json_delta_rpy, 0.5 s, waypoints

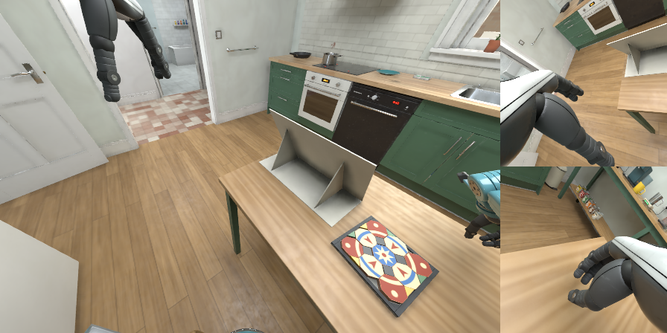R 505 -600 58, 0 -1 -100, -26 -96 1, 20, tips 15 30 125, 24 64 126, 7 64 125. L 403 240 467, 0 0 -100, -100 0 0, 96, tips 15 12 123, 21 -106 124, 4 -106 125. Base. Camera 156 20 540, 73 14 -67, 19 -98 0

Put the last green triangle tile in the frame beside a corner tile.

{"right": {"position": {"x": -1.5, "y": -2.6, "z": -1.1}, "rotation": {"roll": 0.2, "pitch": -0.1, "yaw": 0.0}, "thumb": {"thumb_x": 0.0, "thumb_y": -0.7, "thumb_z": 0.1}, "index": {"index_x": 0.0, "index_y": -0.1, "index_z": 0.0}, "middle": {"middle_x": 0.0, "middle_y": 0.4, "middle_z": 0.1}}, "left": {"position": {"x": -2.1, "y": -3.9, "z": 1.6}, "rotation": {"roll": 0.2, "pitch": -0.2, "yaw": 0.0}}, "base": {"forward": -57.2, "left": -91.9, "turn_left": 0.0}}
